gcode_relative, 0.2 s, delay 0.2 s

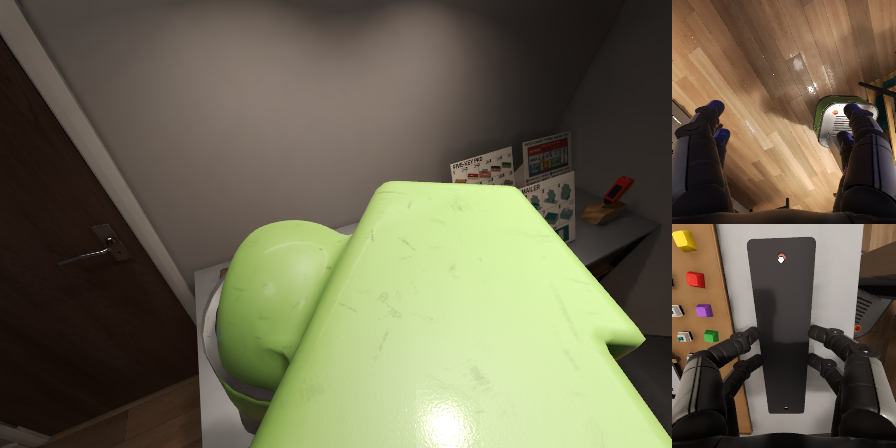R 127 -389 59, -1 -2 -100, -37 93 -1, 51, tips 18 -33 146, 18 34 146, -18 34 146, -18 -33 147. L 455 547 160, 0 0 -100, 0 -100 0, 126, tips 18 74 147, 18 -74 147, -18 -74 147, -18 74 147. Base. Head -85 40. Camera 39 -83 778, 7 -77 -64, -100 -9 0

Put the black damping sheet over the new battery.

T1 G91 G1 X-0.2 Y-0.3 Z-1.4 A0.0 B0.0 C0.0 S35.7
